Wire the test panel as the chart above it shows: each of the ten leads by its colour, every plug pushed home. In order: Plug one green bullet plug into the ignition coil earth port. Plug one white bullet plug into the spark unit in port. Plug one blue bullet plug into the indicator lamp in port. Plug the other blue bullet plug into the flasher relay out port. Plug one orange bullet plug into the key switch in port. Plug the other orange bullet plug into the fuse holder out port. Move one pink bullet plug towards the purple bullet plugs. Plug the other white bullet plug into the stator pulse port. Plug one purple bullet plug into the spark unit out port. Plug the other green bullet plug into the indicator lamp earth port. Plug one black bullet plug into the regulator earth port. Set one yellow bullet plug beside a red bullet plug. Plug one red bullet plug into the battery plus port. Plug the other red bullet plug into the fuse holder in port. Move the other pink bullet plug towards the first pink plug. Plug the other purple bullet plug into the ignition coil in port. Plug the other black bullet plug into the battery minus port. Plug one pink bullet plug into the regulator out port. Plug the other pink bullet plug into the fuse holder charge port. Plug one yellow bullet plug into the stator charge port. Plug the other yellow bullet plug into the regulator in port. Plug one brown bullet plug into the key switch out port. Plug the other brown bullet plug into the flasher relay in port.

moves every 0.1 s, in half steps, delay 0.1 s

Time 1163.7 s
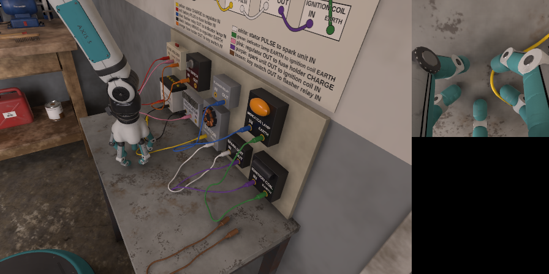C536 R451634405497599512600504491049t500467646i531490646m519526646r481526646l469490646e411481378

R489498496
R489498496
R489498496498500499500
R488498498
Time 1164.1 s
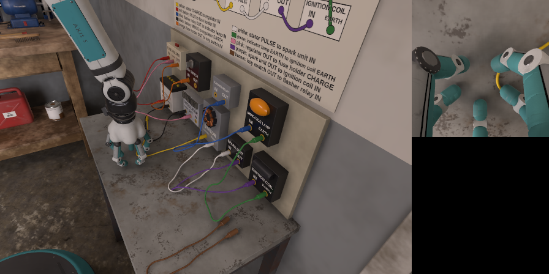C536 R448634405498599512600503491049t500467646i531490646m519526646r481526646l469490646e410480378

R488498498
R488498498
R488500498
R489500496
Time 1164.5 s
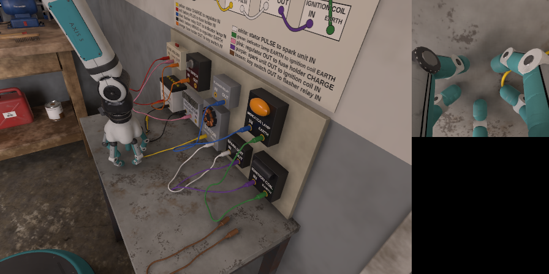C536 R446634404498599511600503491049t500467646i531490646m519526646r481526646l469490646e409479379

R489498496
R489498496498500499500
R488500498
R488498498
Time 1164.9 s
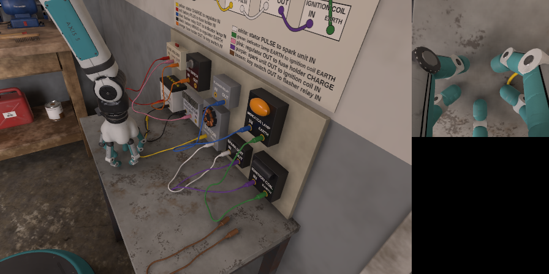C536 R444634404498599510600503491049t500467646i531490646m519526646r481526646l469490646e408478379

R488498498
R488498498
R488500498
R488500498
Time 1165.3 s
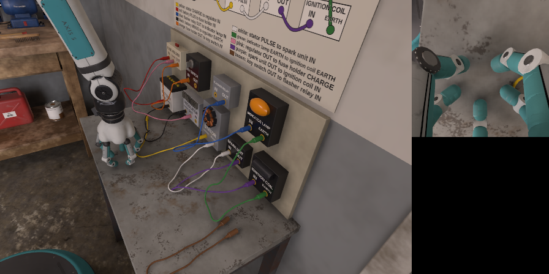C536 R441634404498599510600503491049t500467646i531490646m519526646r481526646l469490646e408478380

R488500498498500499500
R488498498
R488498498
R489498496
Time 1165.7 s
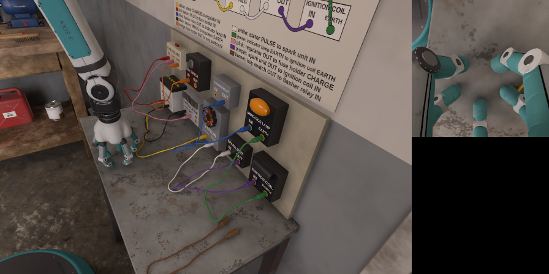C536 R439634404498600509600502491049t500467646i531490646m519526646r481526646l469490646e407477380

R489498496
R488498498
R486500497
R486500497497500501500
